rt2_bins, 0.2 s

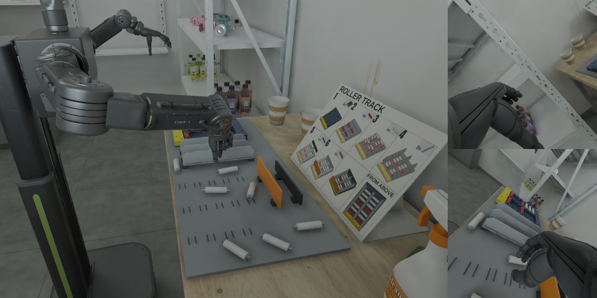R 457 -324 98, 1 1 -100, 39 92 1, 21, tips 12 23 104, 20 56 105, 5 56 105, -8 34 55, -18 33 50. L 389 440 281, 31 0 -95, -95 0 -31, 81, tips 13 10 103, 18 -89 104, 3 -90 105, -11 -90 102, -24 -88 86. Base. Camera 252 -1100 541, 25 85 -46, 96 -28 0

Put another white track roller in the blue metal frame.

0 122 107 114 128 127 139 190 128 128 128 128 128 128 128 128 128 128 128 128 128 128 128 128 128 128 128 128 128 0 128 128 128 128 128 128 128 128 128 128 128 128 128 128 128 128 128 128
